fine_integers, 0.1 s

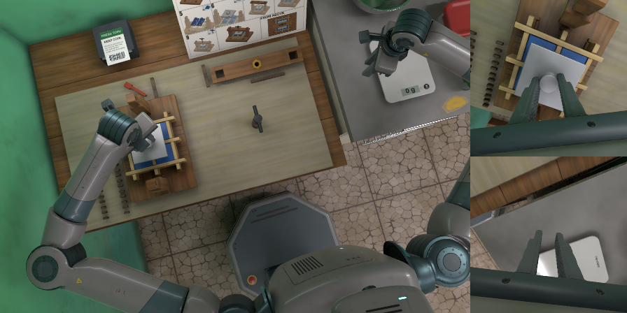R 593 -338 165, 0 0 -100, 84 -54 0, 24. L 576 369 139, 1 0 -100, 45 -89 0, 33. Base. Camera 358 157 1199, 9 -3 -100, -29 -96 0
59334,-33801,16522,27487,15123,-10,2429,57583,36883,13923,-30528,-7308,-95,3291,0,0,0

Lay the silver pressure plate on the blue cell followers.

59311,-33794,16539,27492,15127,-5,2429,57479,36869,13918,-30494,-7442,-77,2294,-1,4,0
